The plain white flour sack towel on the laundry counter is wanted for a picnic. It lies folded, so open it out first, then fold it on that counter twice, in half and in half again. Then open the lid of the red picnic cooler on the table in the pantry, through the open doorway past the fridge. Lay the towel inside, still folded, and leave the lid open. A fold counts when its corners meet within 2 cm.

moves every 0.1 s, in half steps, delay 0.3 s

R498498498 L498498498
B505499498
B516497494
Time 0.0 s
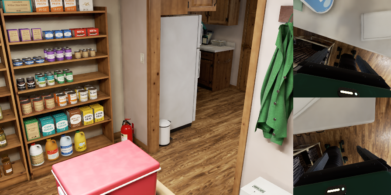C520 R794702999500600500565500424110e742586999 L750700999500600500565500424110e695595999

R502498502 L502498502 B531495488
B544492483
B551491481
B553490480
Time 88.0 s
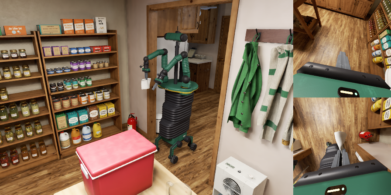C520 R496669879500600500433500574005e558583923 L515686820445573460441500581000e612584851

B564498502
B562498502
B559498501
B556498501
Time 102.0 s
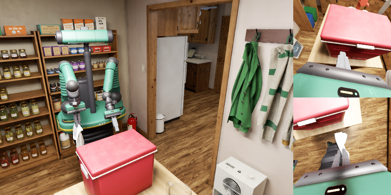C520 R390652530500600500418500443005e354568597 L451669542533573440413500452000e432569643

hold
hold
hold
hold
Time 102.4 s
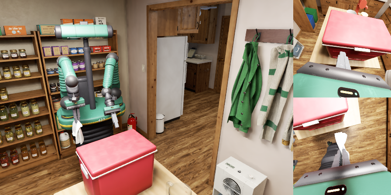C520 R390646530500600500418500443005e354560597 L451663542533573440413500451000e433561641

L500496504
hold
R484500498 L496504500498500500500
R448512484 L484524492496502496500
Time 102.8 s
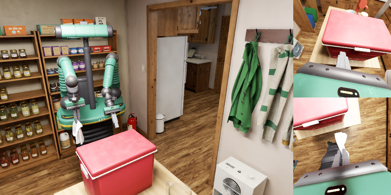C520 R390646530500600500418500443005e354560597 L451663542533573440413500451000e432561641

R418522474 L472540484492504494500
R404526470 L466546478490504494500
R402526468 L464546478488504496500
R402526470 L464544480488504496500
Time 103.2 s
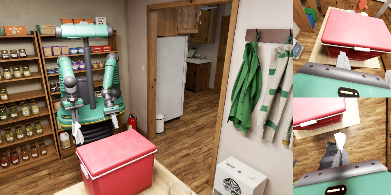C520 R385647528500600500418500443005e354560597 L450666541534572439412500452000e434562638

R410522476498500502500 L468538482486504494500
R430516482 L472530480480506490500
R454510488 L476520482474506488500
R474504494 L480510484470506486500
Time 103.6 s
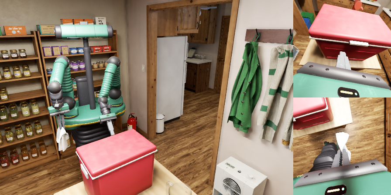C520 R365654521501600501418501443005e352560594 L443676536534566433411500454000e439567623

R488500500 L484502486466506486500
R496498502 L486498488466506486500
L486496490466506486500
R500496504 L486494490468506486500
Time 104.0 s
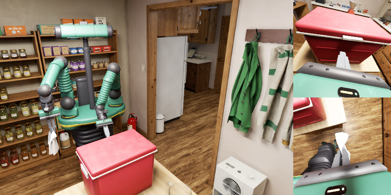C520 R354657518500600500418500443005e351561591 L437681532536551422409500458000e440577607

L488492490468506484500e492576440
L488492490466506484500e502586442
L492494494472504488500e504576456
L496496498484502492500e502544476
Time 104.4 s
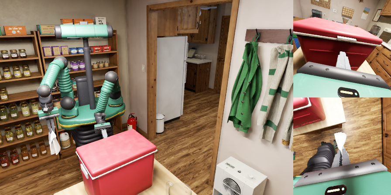C520 R353657518500600500418500443005e351561591 L434681528536528411407499462000e437590593

L502496502494500496500
R500496504 L502496504
hold
hold
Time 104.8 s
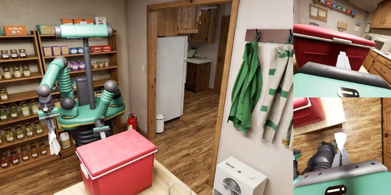C520 R353657518500600500418500443005e351561591 L431681526535508407406500465000e437603584

hold
hold
L502496502
hold
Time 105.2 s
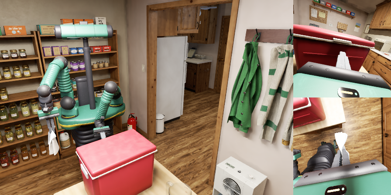C520 R353657518500600500418500443005e351561591 L431681527535507407406500465000e437604584

hold
hold
hold
hold
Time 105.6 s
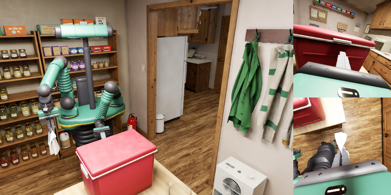C520 R353657518500600500418500443005e351561591 L432681526535507407406500465000e437604584

hold
hold
hold
hold
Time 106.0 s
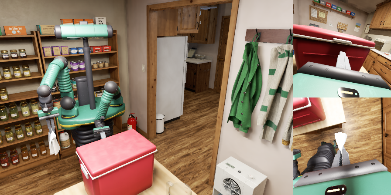C520 R353657518500600500418500443005e351561591 L432681526535507407406500465000e437604584

hold
hold
hold
hold
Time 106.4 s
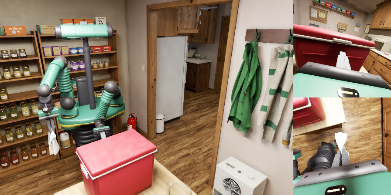C520 R353657518500600500418500443005e351561591 L432681526535507407406500465000e437604584

hold
hold
hold
hold
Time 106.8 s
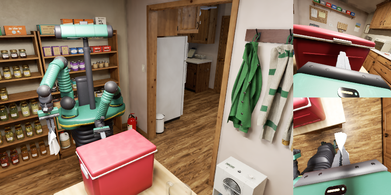C520 R353657518500600500418500443005e351561591 L432681526535507407406500465000e437604584

hold
hold
L516490484
L530482466
L534474462
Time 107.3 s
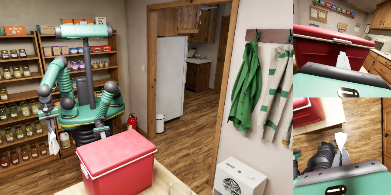C520 R353657518500600500418500443005e351561591 L432681526535507407406500465000e437604584

L528468468
L516454482
L506442494
L504434496
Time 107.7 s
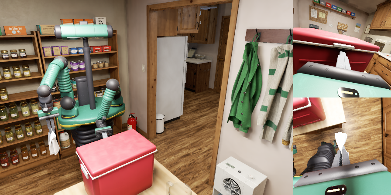C520 R353657518500600500418500443005e351561591 L437677519535507407406500465000e440600586

L506434496
L508434492
L512436490
L512436486
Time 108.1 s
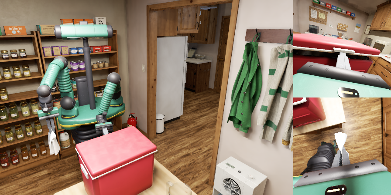C520 R353657518500600500418500443005e351561591 L439666517535508407406500465000e442590593

L514438484
L516440482
L518440478
L520442476
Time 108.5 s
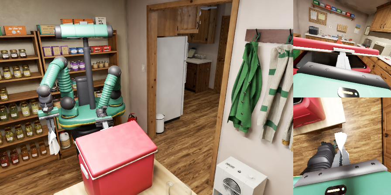C520 R353657518500600500418500443005e351561591 L440653514535508407406500465000e442580603

L522444474
L524446472
L524446472
L526448470
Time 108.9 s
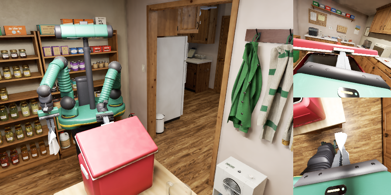C520 R353657518500600500418500443005e351561591 L443642510535508406406500465000e442573612

L526452470
L524460472
L520470478
L512484488
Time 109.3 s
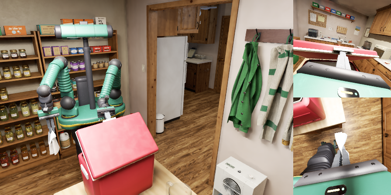C520 R353657518500600500418500443005e351561591 L448631503535508406406500465000e442570618

L508494496
L504498500
hold
hold
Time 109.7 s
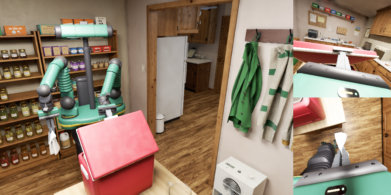C520 R353657518500600500418500443005e351561591 L450626500535507407406500465000e442569620

hold
Le516506494
Le532510492
L504500500e544514492
Le550518492
Le554522490
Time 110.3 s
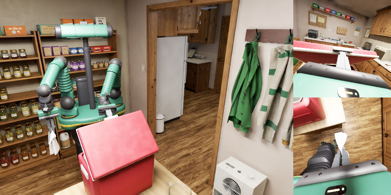C520 R353657518500600500418500443005e351560591 L451626500535507407406500465000e443569619

Le558526490
L502502500e562532490
R502496502500498500500 L502502504e560534490
R506484500500486500500 L490504534500500502500e534514506
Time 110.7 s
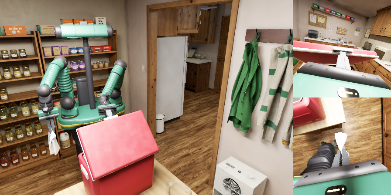C520 R353657518500600500418500443005e351560591 L451626500535507407406500465000e453572618

R512472496500472500500 L480506566
R518468494496466500500 L494508576506496502500
R522468490492466498500 L522510568514492504500
R526468486492466498500 L552514560518490506500
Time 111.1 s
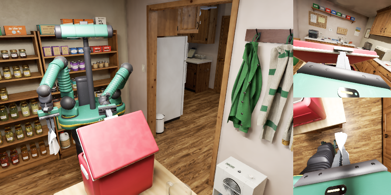C520 R353656517500600500420500440005e351560591 L450627502535507407406500465000e463577618

R532468482492466498500 L574518558522490508500
R538468478490464498500 L584522560524490508500
R538466478490464498500 L586522562524490508500e466474574
R538464478490466496500 L584520564524490508500e474482566
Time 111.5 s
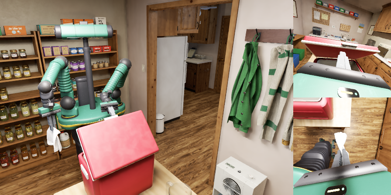C520 R357650514501600496438498422005e351560592 L454629515539515409408501461000e459570630

R540462478490466496500 L584520564524490508500
R540464480488464498500 L586520564524488506500
R544466482488464498500 L586520564524488506500
R548470488490464496500 L580520566522488508500e486498538
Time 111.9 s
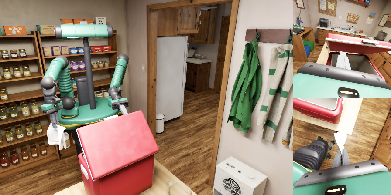C520 R365643509504599491460493409005e352560591 L472634528543533416411503455000e453564646

R550474494490466496500 L570522568522490510500e476496530
R548478500484468498500 L556524568524492512500
R548480506478470500500 L544524566524494514500
R550486514476470502500 L534522564522496516500
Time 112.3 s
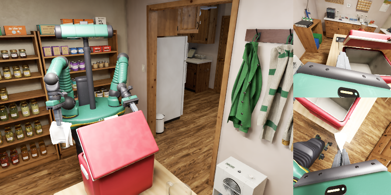C520 R375637505509598485485487402005e352561591 L489639541547549427414507449000e451563656

R554490520478470500500 L528522564520496518500
R560492522478470500500 L524528566522496520500
R564492524478472500500 L524532568524496520500e568532546
R562494526476472502500 L522530568524498520500e556532538
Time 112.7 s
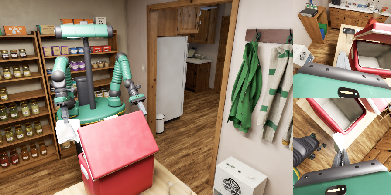C520 R385633505514596475508473404005e353560597 L500644554545565438416507446000e449563662

R560494526476470500500 L520526566524498518500e550532532
R558494526478470500500e500506536 L518524566524496518500
R556492524478470500500 L518526566524496518500
R558494524478470500500 L520526566524496518500
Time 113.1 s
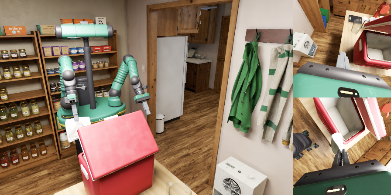C520 R399633510519591462528458413005e352561605 L505651568536579450416503445000e463569673

R560494524478472500500 L522524566524496518500
R560494524478472500500 L520522566524496518500
R556492524478472500500 L518520564522498516500
R534494518486480500500 L510512542516498510500
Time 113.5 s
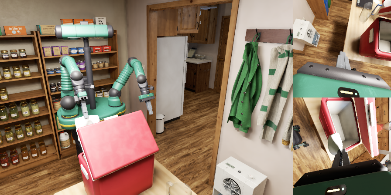C520 R412632515528584453546446430005e352562612 L510657581525590465417501444000e471576678

R510496508 L502504518
hold
R494498498500500498500
L496496498500500500500
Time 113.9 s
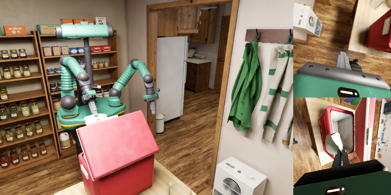C520 R424631519536577447558437448005e351562614 L514661593515597479418500443000e475579679

L498496500
hold
hold
hold
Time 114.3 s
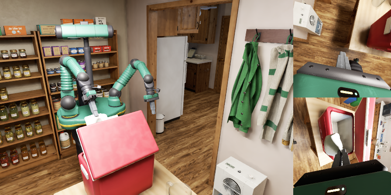C520 R424631519537577448557437448005e350562614 L514661593515597480418500443000e475579678

R494498500 L494496500
R490498498 L492496498
hold
L494496500
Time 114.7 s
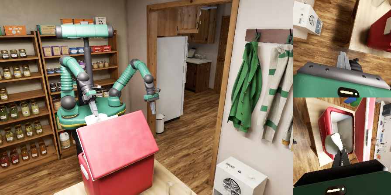C520 R424631519537577448558437448005e350562614 L515661593514597480418500442000e476579678

hold
hold
hold
hold
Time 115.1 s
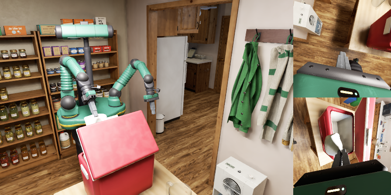C520 R423631519537577448557437448005e350562614 L514661593514597480418500442000e475579678

hold
hold
hold
hold
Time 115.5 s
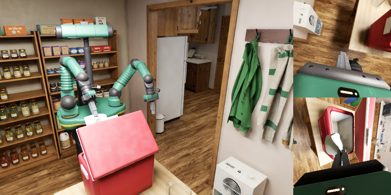C520 R423631519537577448557437448005e350562614 L514661593514597480418500442000e475579678

hold
hold
hold
hold
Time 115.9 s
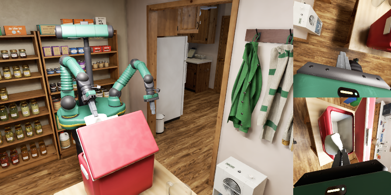C520 R423631519537577448557437448005e350562614 L514661593514597480418500442000e475579678

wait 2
Re490498492
Re482496484
Re480496480
Re482498482
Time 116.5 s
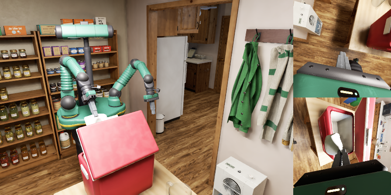C520 R423631519537577448557437448005e350562614 L514661593514597480418500442000e475579678

Re482498482
Re482498480
R498498502e484498480
R520504494492498500500e500498474
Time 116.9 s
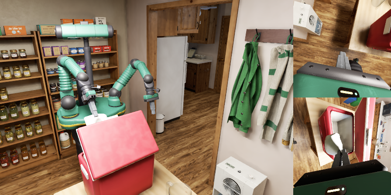C520 R423631519537577448557437448005e346561611 L514661593514597480418500442000e475579678

R550512482484494500500
R570518476478490498500 L498496500
R576520476476490498500
R578520480476490496500
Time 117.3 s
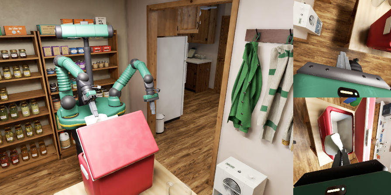C520 R425632518537576446558436450005e344561606 L514661593515597480418500442000e475579678

R576518480478488496500
R572522480480488498500
R566530478482488500500
R556544478486490506500
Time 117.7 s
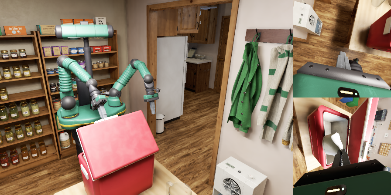C520 R441637513541567438561429464005e354560597 L514661593515597480418500442000e475579678

R542558478492492512500
R534566478496492516500
R530570478496492518500
R530570476500494520500
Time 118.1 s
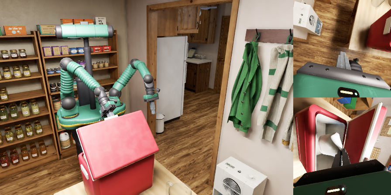C520 R456644508545560434565427478005e365563583 L514661593515597480418500442000e475579678

R530568474504494522500
R532566472506494524500
R532564470508494526500
R530560474510494524500
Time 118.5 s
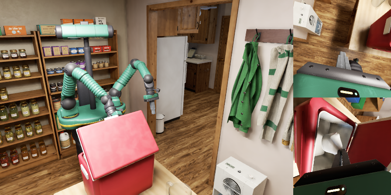C520 R464660503540565435575436482005e377570570 L514661593515597480418500442000e475579678

R526552478508494520500
R514532486504496512500
R502510496
R496498502
